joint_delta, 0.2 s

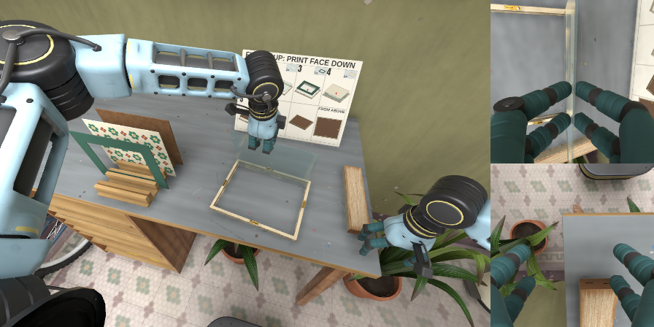R joints 57 70 -72 123 74 -85 -38, 386 -262 915, 0 0 -100, 0 100 0, 80, tips 19 -48 131, 19 48 131, -19 48 131, -19 -48 131. L joints 111 26 -110 94 -87 69 59, 546 70 1045, 30 -4 -95, 94 -13 31, 1, tips 19 9 129, 19 -8 129, -19 -9 129, -19 8 129. Torso joints 737. Base. Head 14 49. Camera 129 19 1434, 64 16 -75, 25 -97 0

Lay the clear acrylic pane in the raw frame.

R501499500499500499500499t500500500i500500500m500500500r500500500 L516531474593445469576508t500508501i500492500m500492501r500508500 B500500500
